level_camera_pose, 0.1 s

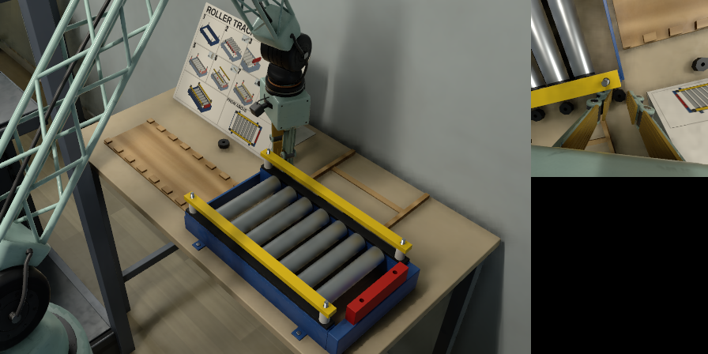R 45 958 1152, -1 100 0, -36 0 93, 37. Camera 990, 0 65 76, 100 0 0
R511740538499600500464500593037

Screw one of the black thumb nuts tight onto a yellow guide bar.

R511740538500600500464500593037
